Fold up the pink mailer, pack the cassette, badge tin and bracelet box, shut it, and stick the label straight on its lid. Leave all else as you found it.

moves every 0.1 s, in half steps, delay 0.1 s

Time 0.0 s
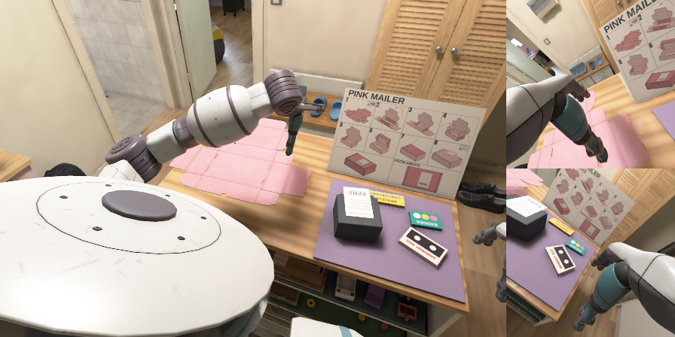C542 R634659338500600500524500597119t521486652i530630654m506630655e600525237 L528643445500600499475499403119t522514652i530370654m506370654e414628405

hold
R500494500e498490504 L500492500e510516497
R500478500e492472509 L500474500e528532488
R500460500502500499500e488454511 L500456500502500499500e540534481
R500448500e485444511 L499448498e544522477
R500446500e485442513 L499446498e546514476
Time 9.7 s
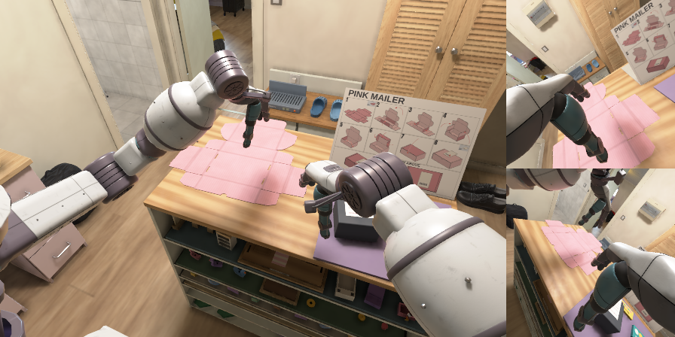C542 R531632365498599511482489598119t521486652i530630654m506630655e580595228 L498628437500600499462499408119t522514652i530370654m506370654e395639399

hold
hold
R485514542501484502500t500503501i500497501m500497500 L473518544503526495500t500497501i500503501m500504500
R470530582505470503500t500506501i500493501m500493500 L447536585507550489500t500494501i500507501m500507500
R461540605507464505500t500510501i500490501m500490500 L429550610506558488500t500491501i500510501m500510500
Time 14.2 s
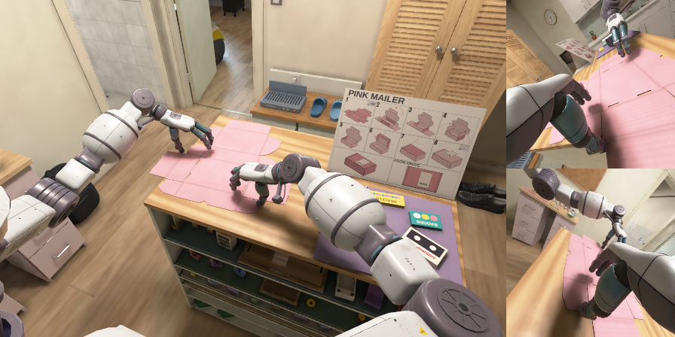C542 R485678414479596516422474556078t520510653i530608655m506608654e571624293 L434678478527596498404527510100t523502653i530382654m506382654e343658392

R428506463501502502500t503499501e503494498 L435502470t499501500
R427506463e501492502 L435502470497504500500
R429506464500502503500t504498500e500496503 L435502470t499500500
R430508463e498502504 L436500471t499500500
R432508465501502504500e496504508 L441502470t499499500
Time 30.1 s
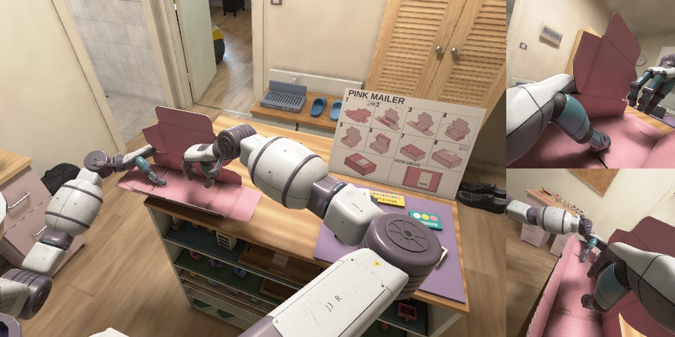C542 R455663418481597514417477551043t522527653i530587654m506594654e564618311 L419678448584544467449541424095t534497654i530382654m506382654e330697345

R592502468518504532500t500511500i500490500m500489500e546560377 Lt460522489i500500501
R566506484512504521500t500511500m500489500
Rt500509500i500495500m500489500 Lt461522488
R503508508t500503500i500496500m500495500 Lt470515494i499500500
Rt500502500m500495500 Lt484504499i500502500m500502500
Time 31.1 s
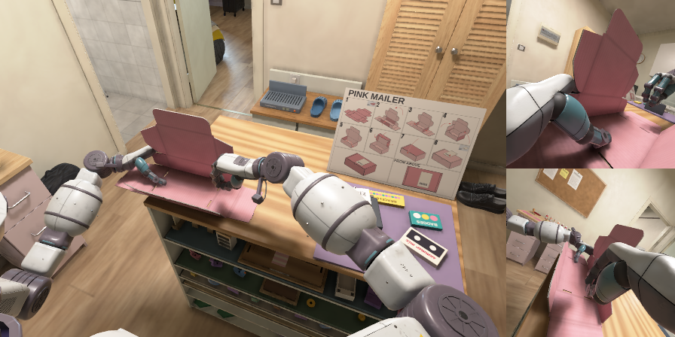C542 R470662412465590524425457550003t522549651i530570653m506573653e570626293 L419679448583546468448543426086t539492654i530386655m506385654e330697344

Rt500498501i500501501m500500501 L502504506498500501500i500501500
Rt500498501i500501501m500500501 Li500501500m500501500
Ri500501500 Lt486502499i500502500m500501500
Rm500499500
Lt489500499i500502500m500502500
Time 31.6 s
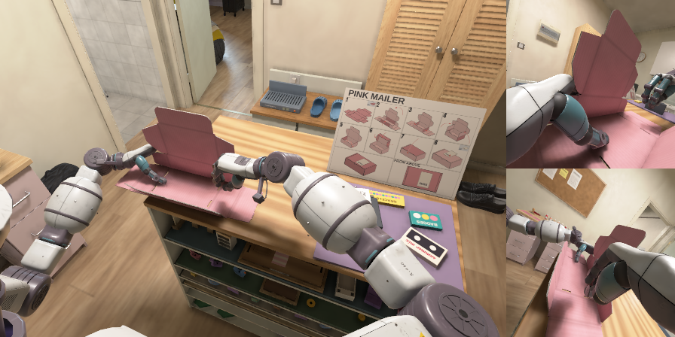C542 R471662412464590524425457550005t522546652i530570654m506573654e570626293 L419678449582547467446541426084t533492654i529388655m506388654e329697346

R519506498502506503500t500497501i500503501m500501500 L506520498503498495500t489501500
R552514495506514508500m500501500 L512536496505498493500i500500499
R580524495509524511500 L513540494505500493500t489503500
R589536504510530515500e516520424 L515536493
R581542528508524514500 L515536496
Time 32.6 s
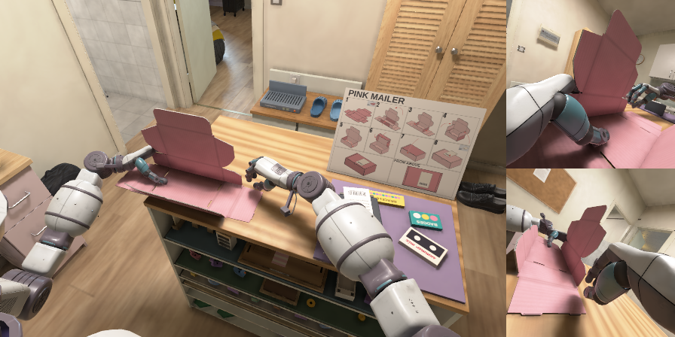C542 R497673430459580543445440558009t522543653i530573655m506573654e566644287 L419679448583546468448544427079t537488654i529387655m506389654e330697344

hold
Lm500499500
hold
hold
hold
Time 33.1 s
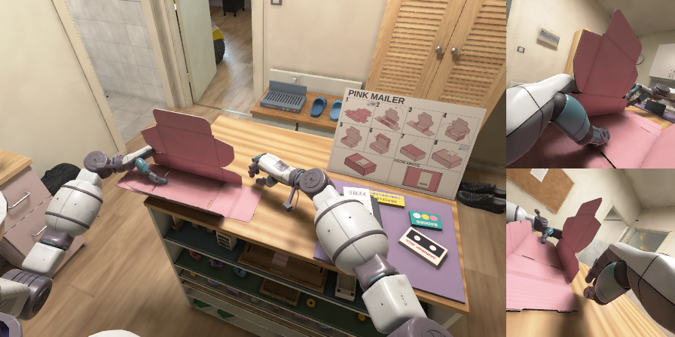C542 R497674432459580544445440558009t522543653i530573655m506573654e566644287 L419679448583546468448544427079t537487654i529387655m506388654e330698344

R501506507
R500508510
hold
hold
hold
R467510516502498503500
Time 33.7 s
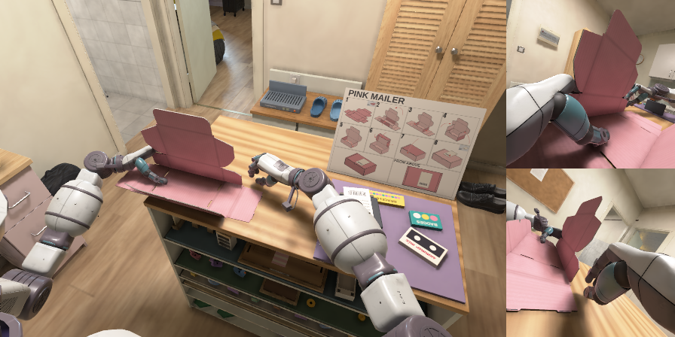C542 R497675433459580544445440558009t522543653i530573655m506573654e565645288 L419679448583546468448544427079t537487654i529387655m506388654e330698344

R436516525506498508500
R437518504505498506500
R461510473504498502500e504510479
R474504454504496502500e513502464
R476504453502494503500
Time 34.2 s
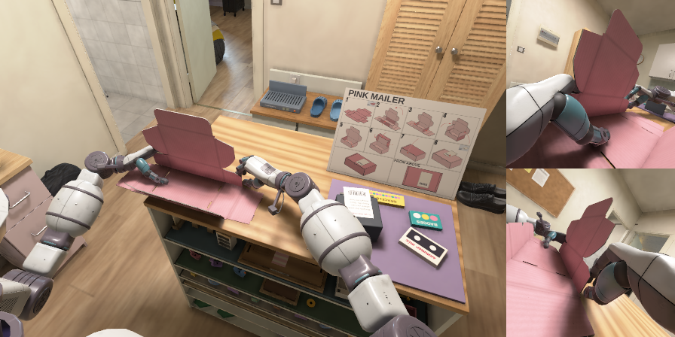C542 R485677430455576547447435554010t522543653i530573655m506573654e563650287 L419680448583546469448544427079t538487654i529387655m506388654e331698344

R467504468501492504500
R458506482502488506500
R448506495505484506500
R448506505504486505500
R447504516501490504500e479514532
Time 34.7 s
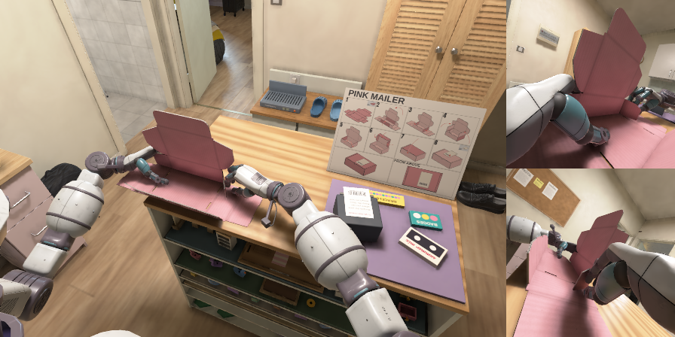C542 R474677423448573545444431547009t522543653i530572655m506573654e559657286 L420680448583546468448544427078t539487654i529387655m506388654e331698344

R449500522e486500537
R448502528500500500500
R451504531499504498500m500505502
R460500537499510498500
R469500529500512500500m499503502
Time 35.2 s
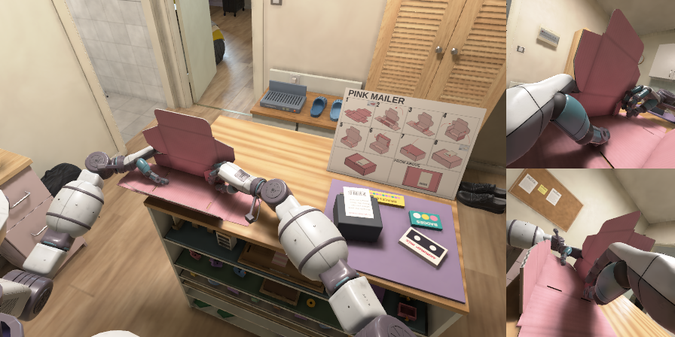C542 R460676429447572545445430546009t522543653i530573655m506572654e556656295 L420680448583546469448544427078t539487654i529387655m506388654e331698344

R478494492500508500500
R489488450499502498500m499504502e536460472
R508486435498494497500e539462459
R522492437495486494500m500500499e529476459
R538496447490478490500m500499499
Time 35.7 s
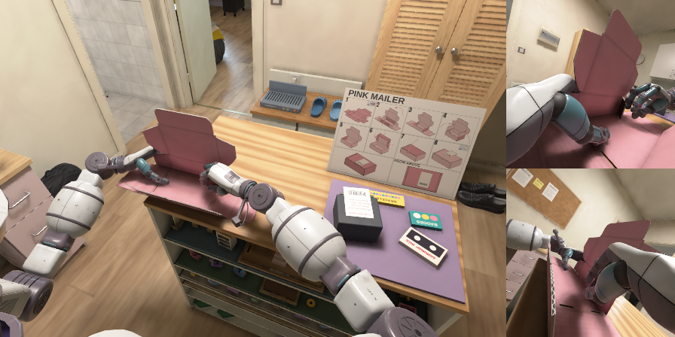C542 R458673420449573545444432548010t522543653i530573655m505575656e563648289 L420680448583546469448545427077t538485654i529387655m506388654e331698344

R551498455487472487500m501498499
R567502460488472484500
R580504462488474484500m500499500e522466480
R586506463488476481500e525458483
R577508459488478481500e522460485
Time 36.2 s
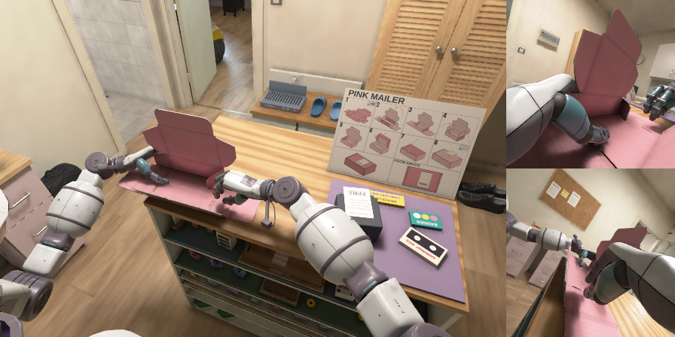C542 R475673406452583527426444539010t522543653i530573655m506573655e569641282 L420680448583546469448545427077t538486654i529387655m506388654e331698344

R546510446488480481500
R513512429489480483500
R485514420492482483500
R469514425493484485500e514476479
R448510467494490492500e500490513
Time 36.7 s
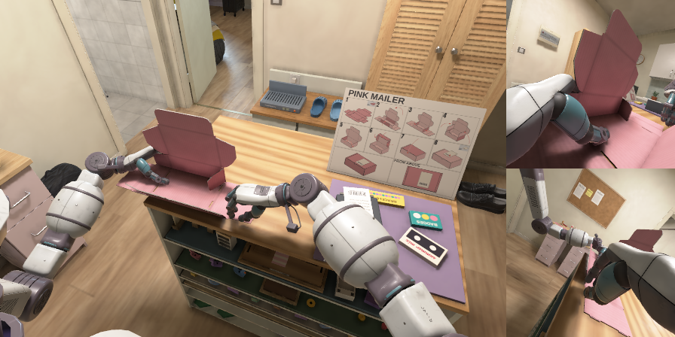C542 R481675387462592514413460529010t522543653i530573655m506573655e573633275 L420680448583546469448545427077t538486654i529387655m506388654e331698344

R437508514e486506547
R455508546497498500500
R476512560m499516507
R492520567m499524511
R491526569m498529513
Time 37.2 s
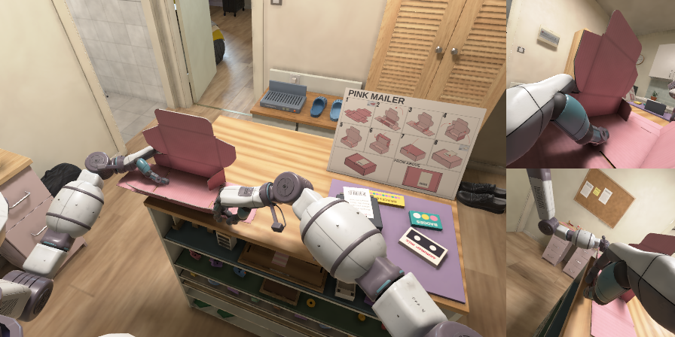C542 R473673391464592513412461527000t522542654i530573655m507551643e570634285 L420679447583546469448544427077t536485654i529387655m506388654e331698344

R478530563m498532514
R465526556m498532513
R471504551m499516505e478498553
R474500541m500508503e482494545
R483502526m500501501
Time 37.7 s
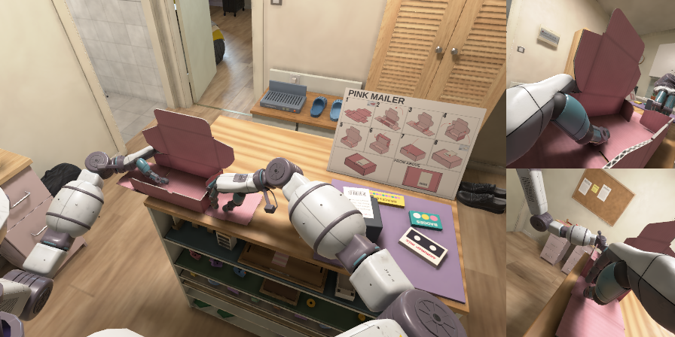C542 R467676405464593511411462526017t522543653i530573655m505588659e564637299 L420680448583546469448544427077t538486654i529387655m506388654e331698344

Rm501496500
Rm501493498
Rm500492498
Rm500492497
Rm500493498
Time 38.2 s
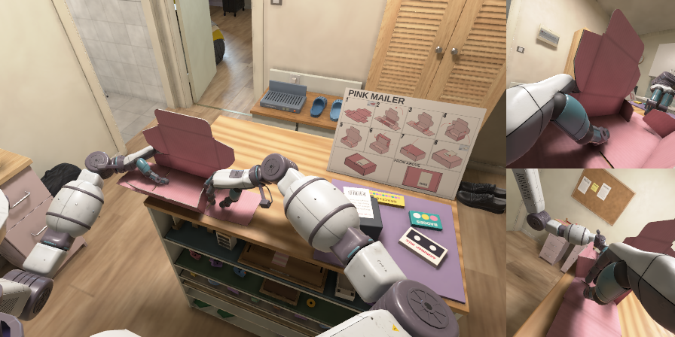C542 R466676407464593511411463527013t522543653i530573655m506580657e563637300 L420680448583546468448544427077t538486654i529387655m506388654e331698344

Rm500494498
Rm500496498
R487504513m500497498
R470504524
R458504528
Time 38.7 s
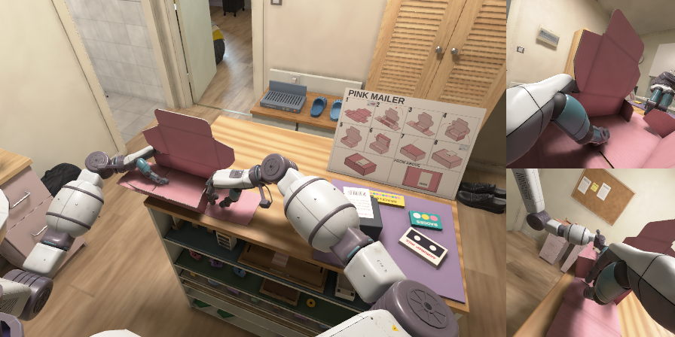C542 R464676408464593511411462527009t522543653i530573655m506572654e562638303 L420680448583546468448544427077t538486654i529387655m506388654e331698344

R454504526
R455504517m500501501e484498528
R457504511m500502501e487496523
R472478507499508498500e503480510
R491442505499518496500e520456500
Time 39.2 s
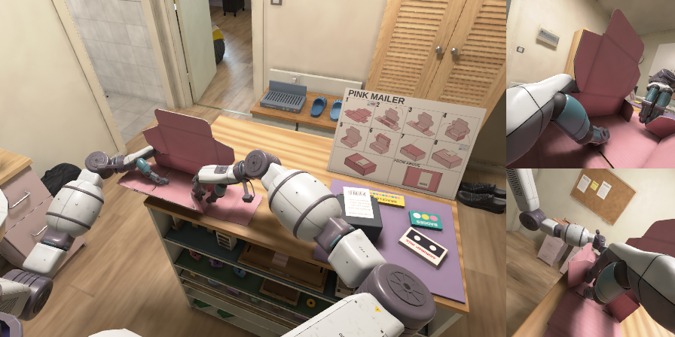C542 R453676412464593510411463527009t522543653i530572655m506573654e558636310 L420680448583546468448544427077t538486654i529387655m506388654e331698344

R518424501499520496500e532442485
R542434495499516496500i500502500e533448471
R567454488498508497500i500501500e533464458
R588472479498500497500e535478444
R599484473498496497500e533486441
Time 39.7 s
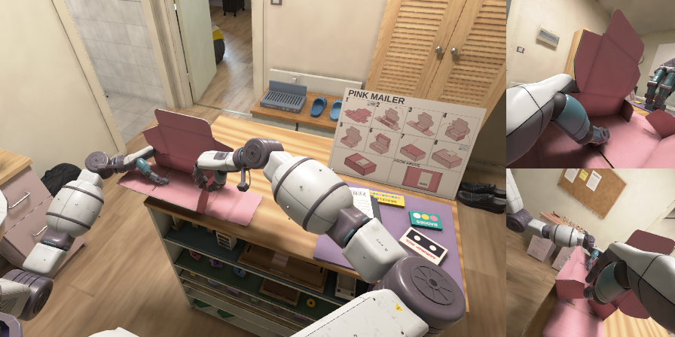C542 R463659410470594514414467539010t522543653i530574655m506573654e567624301 L420680448583546468448544427077t538486654i529387655m506388654e331698344

R600486475498494497500e528488445
R578492495501492507500e513508462
R545502521506490523500e494538487
R523510538508488532500
R519512544509488534500
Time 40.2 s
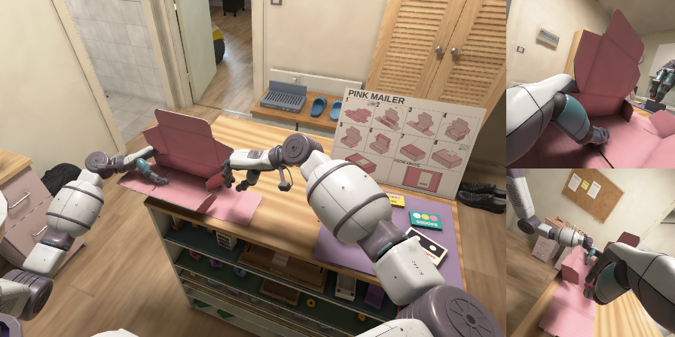C542 R482656408461591515415458532010t522543653i530574655m506573654e569630293 L420680448583546468448544427077t538486654i529387655m506388654e331698344

R518510542512488534500
R518510542512490534500
R522510554509492528500e463546540
R529508569506494521500e460524559
R534506585503496510500e457506575
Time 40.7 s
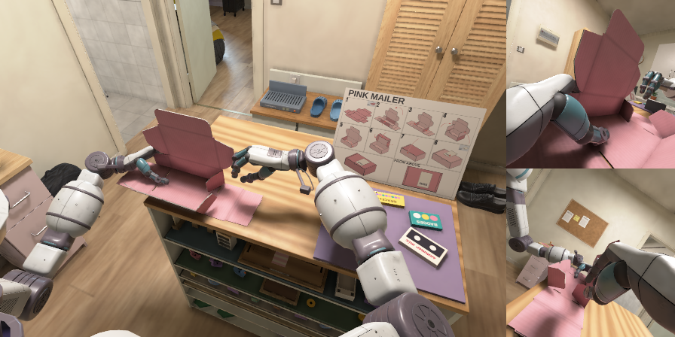C542 R486656419435574518428433519010t522543653i530574655m506573654e560643302 L420680448583546468448544427077t538486654i529387655m506388654e331698344

R537506598e452490588
R515506593500500500500e453484586
R478506576e456488570
R457506536e476500531
R455504495e503510490
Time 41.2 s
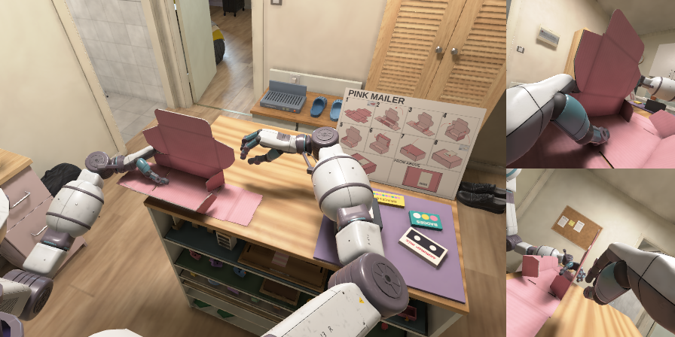C542 R488656440432572517431430518010t522543653i530574655m506573654e549641320 L420680448583546468448544427078t538486654i529387655m506388654e331698344

R466506466e520514464
R473504455e525514455
R472504458500506500500e529514449
R464506464498512501500e528516445
R453504473500520503500e525516445
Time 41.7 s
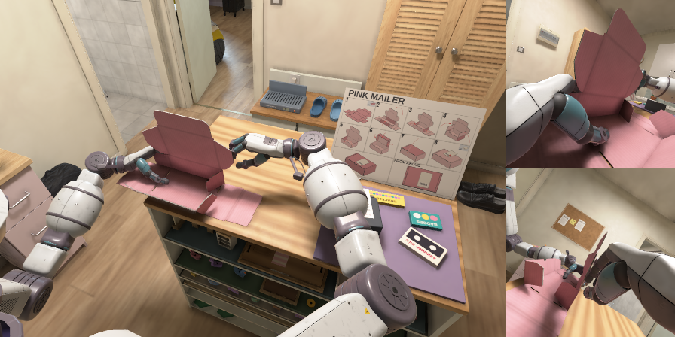C542 R479657430434573520430431520009t522543653i530572654m506573654e556644308 L420680448583546468448544427077t538486654i529387655m506388654e331698344

R445504482500528503500
R466502470498524494500
R499498447493512485500i501503501 Lt481511500i501500500
R526492433490502477500i501503501 Lt480507500i500503500m500502500
R538492432487496474500e548426457 Li500503500
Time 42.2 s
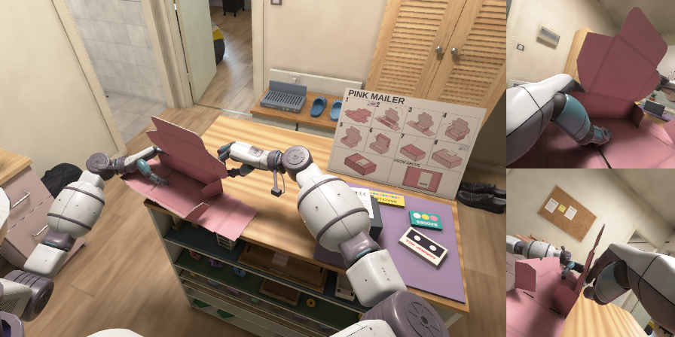C542 R473656420444578528430437535010t522543653i530574655m506573654e566638294 L420681447584544467448543426081t542489653i530387655m506388654e331698344

R542494437486490473500e540426466 Lm500502500
R545494441483488472500
R533496461487492480500i500499500
R516500488
hold
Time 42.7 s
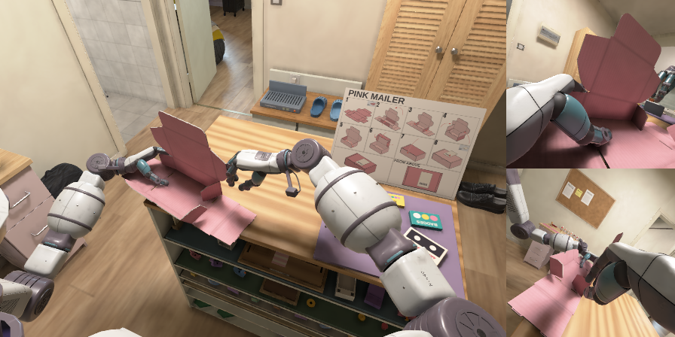C542 R484654404461590517417457535010t522543653i530574655m506573654e573625287 L420681447584543467448543426078t542489653i530389655m506390654e332698343

hold
hold
hold
hold
R498502504
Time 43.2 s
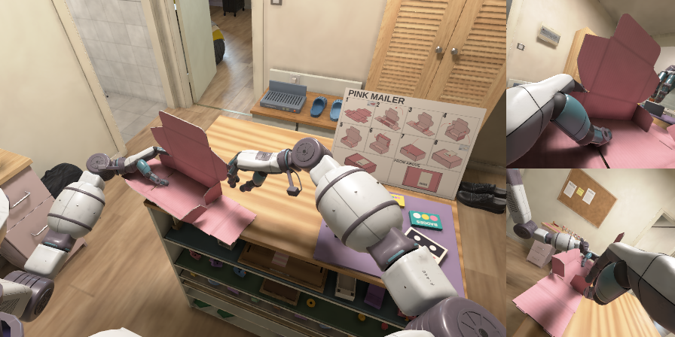C542 R484654404461590516417457535010t522543653i530574655m506573654e572625288 L420681447584543467448543426079t542489653i530389655m506390654e332698344

hold
hold
R516506520507504512500
R531510536514510524500m500501501
R542516543515514532500
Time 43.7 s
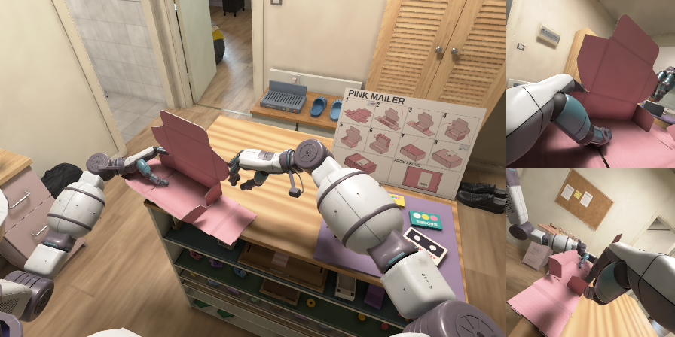C542 R486655408454586522422449536010t522543653i530574655m506573654e572630286 L420681447584543467448543426079t542489653i530389655m506390654e332699343

R536514546515514532500e485558484
R516514549513512526500
R490510546509510518500
R467508526506506511500
R452506500
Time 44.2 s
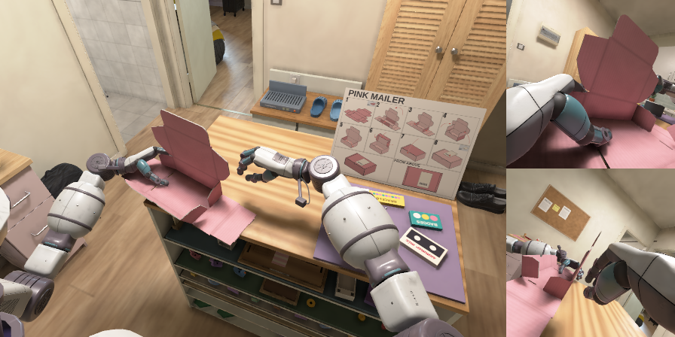C542 R487656418440572534438431536010t522543653i530573655m506574655e567642286 L420681447584543467448543426079t542489653i530389655m506390654e332699344

R453502476
R462504464e512494473
R464504464
R462502471500502500500
R456504483500512500500m500500499
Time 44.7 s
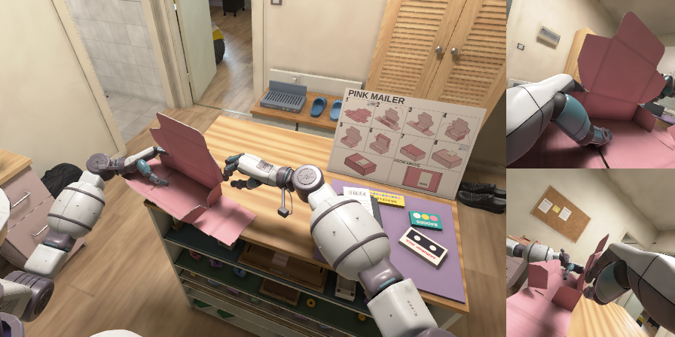C542 R476656410441572536438431537010t522543653i530572655m506574655e569642281 L420681447584543467448543426079t542489653i530389655m506390654e332699344

R452502494500522500500i500501500
R455502507500524500500
R461500515500522500500e514450514
R473498488496514495500i500504501e525422503
R489490450491508489500e534406478
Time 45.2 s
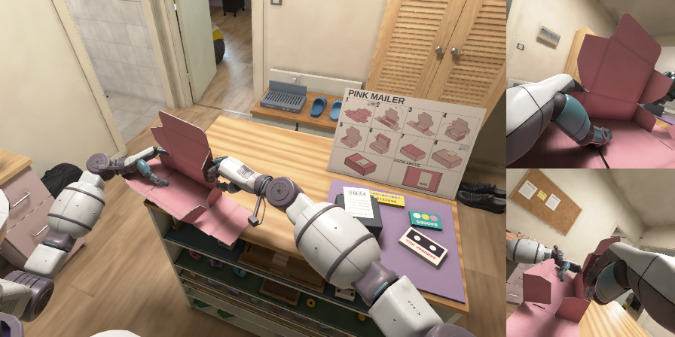C542 R466656409449573545445432548009t522543653i530572654m506573654e573630280 L420681447584543467448543426079t542489653i530389655m506390654e332698343

R500478426492508493500i500504501e537400456
R509468427496508498500e531414445
R508478455i500499500e516452462
Re504488486
hold
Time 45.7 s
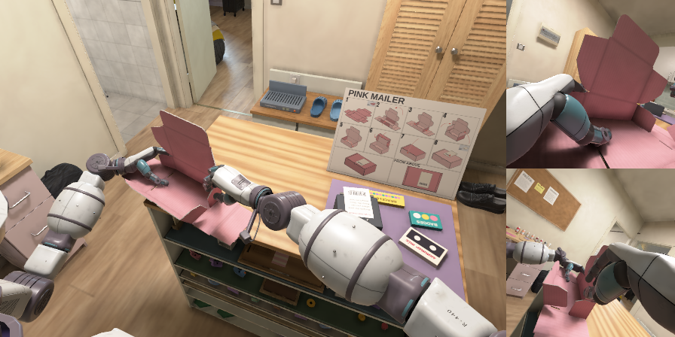C542 R467650394454576545445435553010t522543653i530574655m506573654e579613271 L420681447584543467448543426078t542488653i530389655m506390654e332698343

hold
hold
hold
R491500512499504498500e501482514
R484498518e499468528
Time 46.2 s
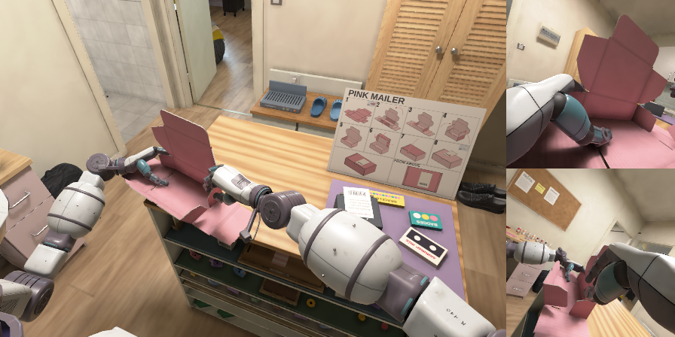C542 R466651395454577545446436554010t522543653i530573655m506573654e579612272 L420681447584543467448543426079t542489653i530389655m506390654e332698344

R476494519500504500500e495496527
R479494519500504500500e491538515
R482496519500506500500e489556511
R480494523500506500500e487558516
R467490536500510500500e476574534
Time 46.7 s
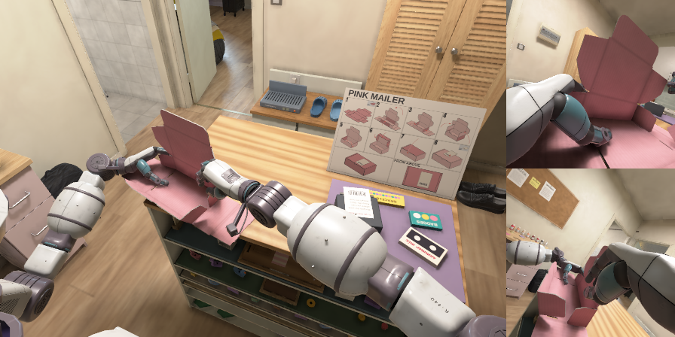C542 R460648399456577547448436556010t522543653i530573655m506573654e577620278 L420681447584543467448543426079t542489653i530389655m506390654e332698343

R462486553500516500500e466588547
R488488563501520502500
R519494566501522502500
R535500561502520499500
R536502558502514499500
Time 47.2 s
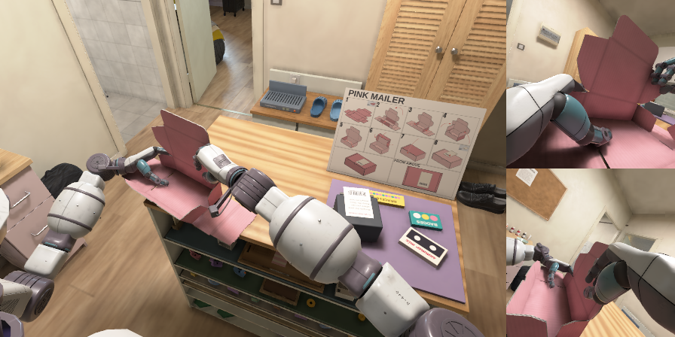C542 R460645414464577553458436564010t522543653i530573655m506574654e569636287 L420681447584543467448543426079t542489653i530389655m506390654e332699344

R534506552
R530508548
R529508546500502500500
R522508534500500500500m500500501
R497502490498494497500
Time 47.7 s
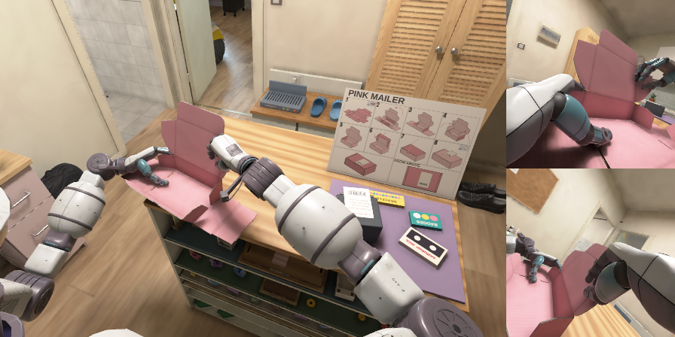C542 R467647425466577554459436565009t522543653i530573655m506573654e569633291 L420681448584543466448542425081t542489653i529385654m506390654e332699344

R469498445495490497500
R455496423495488497500e515476478
R455498421492486496500e517470476
R475504420488488497500e520462467
R500512419483492498500
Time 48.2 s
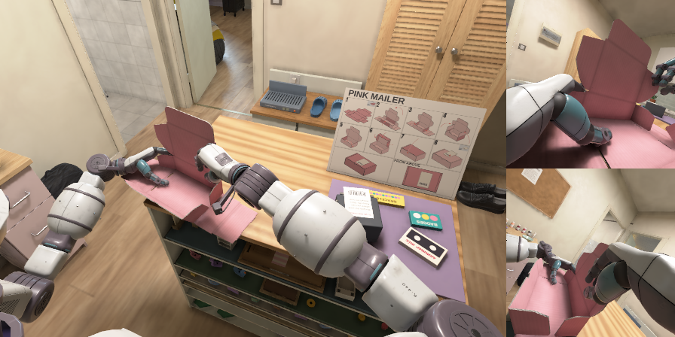C542 R458646406464581546451441564010t522543653i530573655m506573655e573626285 L420681447584543467449543425079t542489653i530388655m506390654e332699343

R528520422480496500500
R543522435478498502500
R530516464484498502500
hold
R499502506497500500500
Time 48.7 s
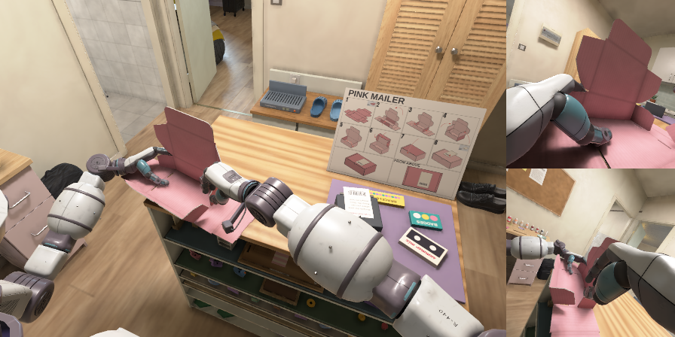C542 R465650392462586535450449570010t522543653i530573655m506573655e578618273 L420681447584543467449543425079t542488653i530388655m506390654e332699343

R499502506
hold
R506506498498502501500t500498500i500501500m500501500
R520518480494510512500t500495500i500505500m500505500
R533528461492518522500t500492500i500508500m500508500
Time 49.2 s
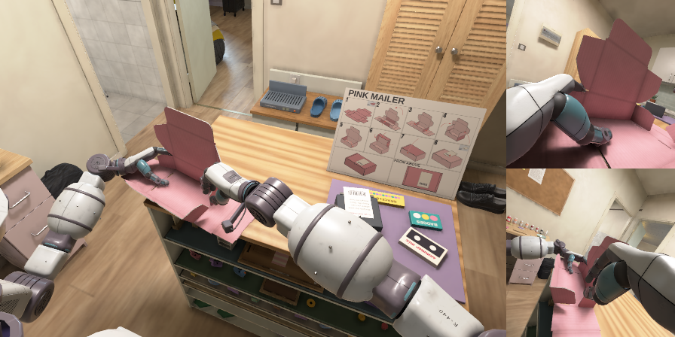C542 R466651390461585534454449573013t522541653i530575655m506575655e578619269 L420681447584543467449543425079t543489653i530388655m506390654e332699343

R538534452490522526500t500490500i500510500m500510500
R540534453490522526500t500489500i500511500m500511500
R538534455491522527500t500488500i500511500m500511500
R537532456490522526500t500488500i500511500m500511500e496512411
R530530461490518523500t500488500i500511500m500511500e496504427
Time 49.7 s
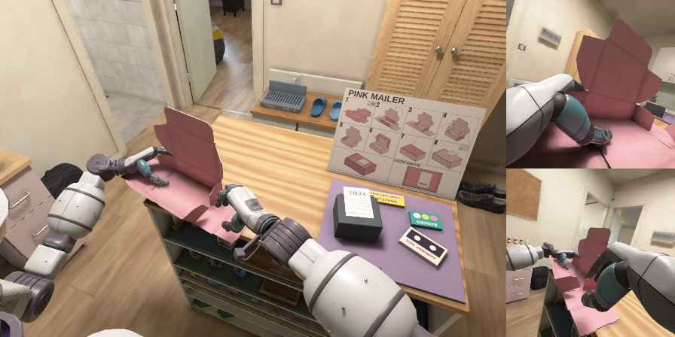C542 R476659376448577537483449584047t522525653i530592655m506592655e578624244 L420681447584543467449543425079t542488653i530388655m506390654e332699343

R528526468493516521500t500489500i500511500m500511500
R526522472494516518500t500490500i500510500m500510500
R523520474494514515500t500493500
R520520477494512515500
R518520478494512515500
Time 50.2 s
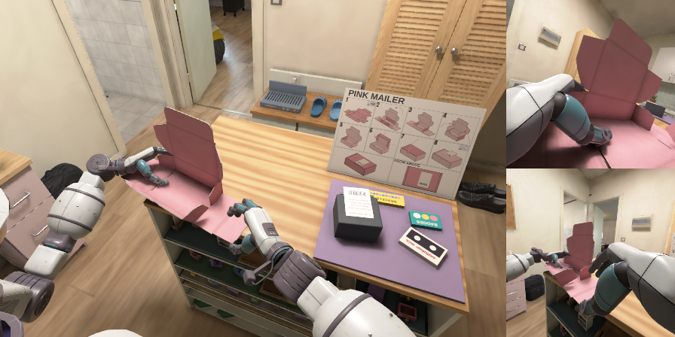C542 R482664368441570540503453588073t521511654i530605655m506605655e576627228 L420681447584543467449543426079t542488653i530388655m506390654e332699343

R516520482494512515500
R513522484494512515500
R510526484494512515500
R509526485496514514500
R504528489500514513500
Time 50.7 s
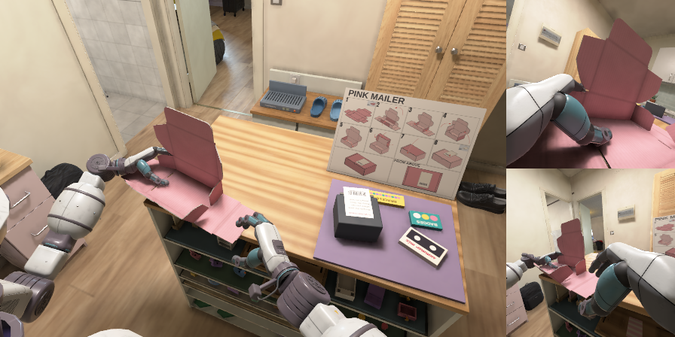C542 R486669363436563544520459589074t521511654i530605655m506605655e571633217 L420681447584543467449543426079t542488653i530388655m506390654e332699343

R499532493504512512500
R498534494506514513500
R496540495507516515500
R490552497508518517500
R486560498509520518500
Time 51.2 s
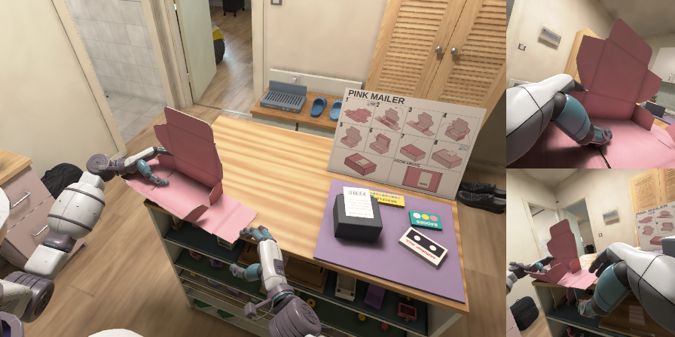C542 R485678361435552556537458582074t521511654i530605655m506605655e552658203 L420681447584543467449543426079t542488653i530388655m506390654e332699343

R483562498510522520500
R482560499509524521500
R480560500509524521500
R480560503509522521500
R471554512509520518500
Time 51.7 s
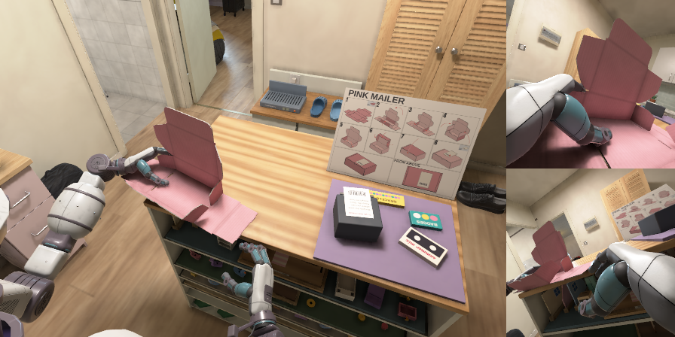C542 R480693361440534573561460568074t521511654i530605655m506605655e510687191 L420681447584543467449543426079t542488653i530388655m506390654e332699343

R463544524507516515500
R453528537
R446514548501502502500
R461506538500502500500
hold
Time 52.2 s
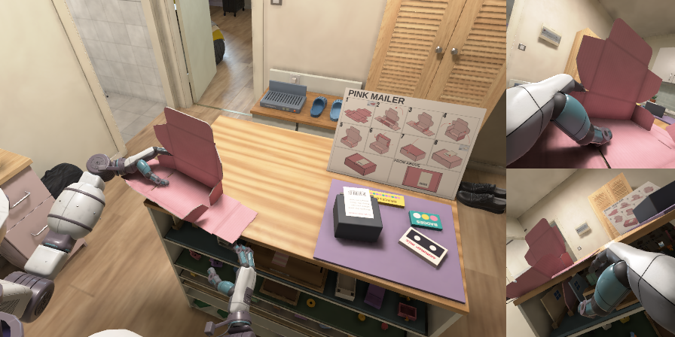C542 R469699370444527579569462562074t521511654i530605655m506605655e486700198 L420681447584543467449543426079t542488653i530388655m506390654e332699343

hold
R501500502
hold
R501486504
R501464504e524496504
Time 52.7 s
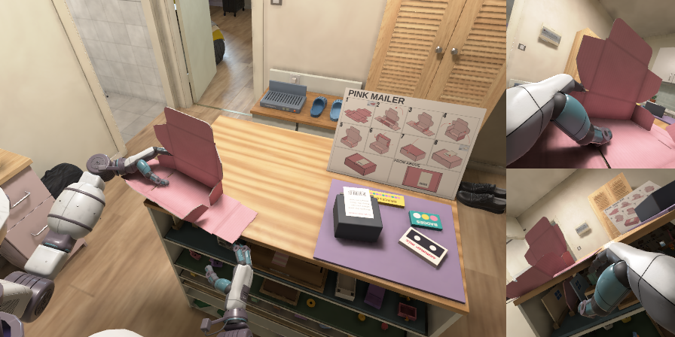C542 R468698370444527579569462562074t521511654i530605655m506605655e486700198 L420681447584543467449543426079t542488653i530388655m506390654e332699343

R499448508e529498511
R497444512e524502517
R492442516e519506521
R489440519e518508526
R488442520498498497500i500501500e522508534
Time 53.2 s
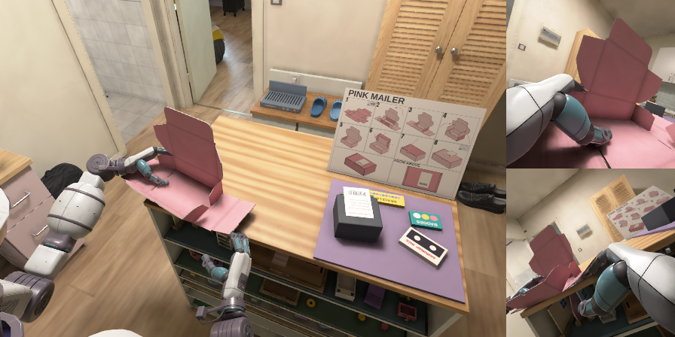C542 R467682372445527579569462562074t521511654i530605655m506605655e492701203 L420681447584543467449543426079t542488653i530388655m506390654e332699343

R485444520498498494500e523508535
R475448523501502492500e498516540
R463456524504506486500e461526538
R455466527508508484500e430532537
R453470527509510483500i501501500e414532537
